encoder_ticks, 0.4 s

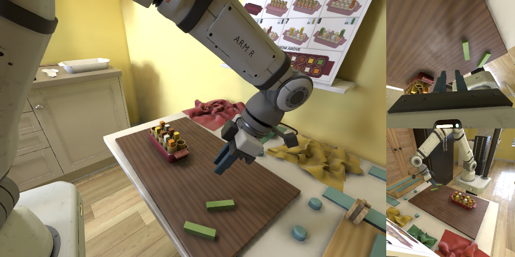R joints 13 28 98 11 80 17, 508 -60 107, -37 27 -89, -57 -82 -1, 21. Torso joints 405. Camera 285 -315 404, 43 75 -51, 87 -49 1
2193,2366,3160,2168,2954,2244,21,405

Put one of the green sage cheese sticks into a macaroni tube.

2243,2537,2990,2114,3154,2118,21,405
